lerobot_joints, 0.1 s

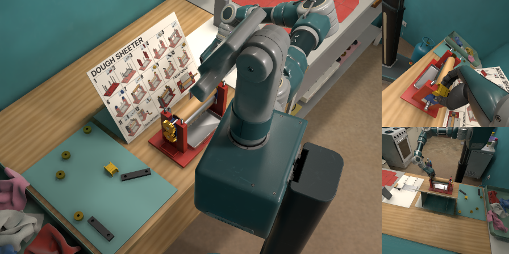R joints 90 100 -118 84 138 -72 -112, 295 -486 176, 1 10 -100, 23 97 10, 24, tips 16 24 125, 24 63 125, 6 62 125, -10 43 56, -22 42 51. Torso joints 843. Base. Camera -39 460 1220, 25 -55 -80, -91 -41 0
{"j1.pos": 89.7, "j2.pos": 99.8, "j3.pos": -118.4, "j4.pos": 83.8, "j5.pos": 138.3, "j6.pos": -72.2, "j7.pos": -111.9, "grip.pos": 25, "thumb_x.pos": 15.7, "thumb_y.pos": 24.2, "thumb_z.pos": 124.9, "index_x.pos": 24.0, "index_y.pos": 63.4, "index_z.pos": 125.0, "middle_x.pos": 6.4, "middle_y.pos": 62.2, "middle_z.pos": 124.7, "ring_x.pos": -10.0, "ring_y.pos": 43.1, "ring_z.pos": 55.5, "little_x.pos": -21.8, "little_y.pos": 41.5, "little_z.pos": 50.7, "t1.pos": 843.1, "forward.pos": 0.0, "left.pos": 0.0, "turn_left.pos": 0.0}

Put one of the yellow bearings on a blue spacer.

{"j1.pos": 89.7, "j2.pos": 99.8, "j3.pos": -118.4, "j4.pos": 83.7, "j5.pos": 138.4, "j6.pos": -72.2, "j7.pos": -111.9, "grip.pos": 27, "thumb_x.pos": 15.6, "thumb_y.pos": 23.7, "thumb_z.pos": 124.8, "index_x.pos": 23.9, "index_y.pos": 64.1, "index_z.pos": 124.8, "middle_x.pos": 6.3, "middle_y.pos": 63.7, "middle_z.pos": 124.6, "ring_x.pos": -10.2, "ring_y.pos": 42.5, "ring_z.pos": 55.9, "little_x.pos": -21.4, "little_y.pos": 41.5, "little_z.pos": 50.8, "t1.pos": 843.1, "forward.pos": 0.0, "left.pos": -0.2, "turn_left.pos": 0.0}
